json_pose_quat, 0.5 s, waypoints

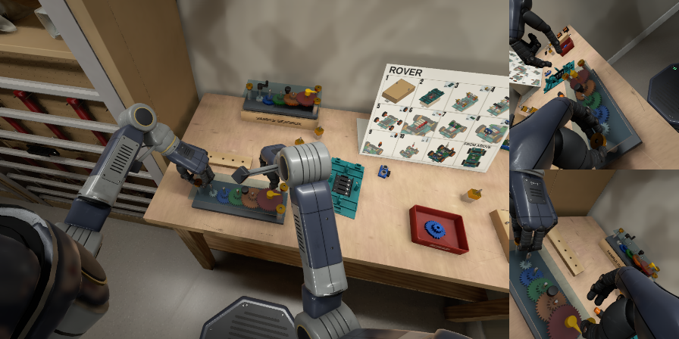R 440 47 164, 0 0 -100, 91 42 0, 29, tips 15 25 124, 24 69 125, 6 69 125, -10 40 66, -21 39 60. L 437 258 82, 0 0 -100, 1 100 0, 16, tips 16 -31 124, 24 -63 125, 6 -62 125, -10 -44 55, -22 -41 51. Base. Head 12 55. Camera 104 17 685, 56 12 -82, 21 -98 0
{"right": {"position": [0.440, 0.047, 0.164], "rotation": [0.000, -0.538, -0.843, 0.000], "gripper": 0.029, "thumb": [0.015, 0.025, 0.124], "index": [0.024, 0.069, 0.125], "middle": [0.006, 0.069, 0.125], "ring": [-0.010, 0.040, 0.066], "little": [-0.021, 0.039, 0.060]}, "left": {"position": [0.437, 0.258, 0.082], "rotation": [0.001, -0.004, -1.000, -0.001], "gripper": 0.016, "thumb": [0.016, -0.031, 0.124], "index": [0.024, -0.063, 0.125], "middle": [0.006, -0.062, 0.125], "ring": [-0.010, -0.044, 0.055], "little": [-0.022, -0.041, 0.051]}, "base": [0.000, 0.000, 0.000], "head": [0.209, 0.961]}

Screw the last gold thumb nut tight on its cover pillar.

{"right": {"thumb": [0.015, 0.024, 0.124], "index": [0.023, 0.069, 0.125], "little": [-0.022, 0.039, 0.060]}, "left": {"position": [0.437, 0.258, 0.081], "rotation": [0.001, -0.003, -1.000, -0.002], "gripper": 0.025, "thumb": [0.017, -0.028, 0.124], "index": [0.024, -0.067, 0.125], "middle": [0.006, -0.068, 0.125], "ring": [-0.010, -0.043, 0.057], "little": [-0.021, -0.041, 0.052]}, "head": [0.208, 0.959]}
